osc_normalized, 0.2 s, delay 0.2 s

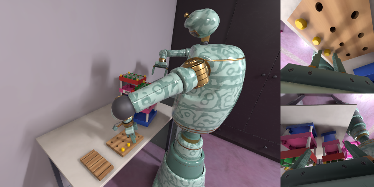R 398 -371 303, -1 50 -87, -100 -2 0, 110. L 322 229 40, -25 -15 -96, 52 -86 0, 35. Base. Camera 4 827 679, 39 -82 -42, -89 -45 4

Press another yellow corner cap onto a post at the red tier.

[0.000, 0.000, 0.000, 0.000, 0.000, 0.000, -1.00, 0.000, 0.000, 0.000, 0.000, 0.000, 0.000, 0.99, 0.000, 0.000, 0.000]
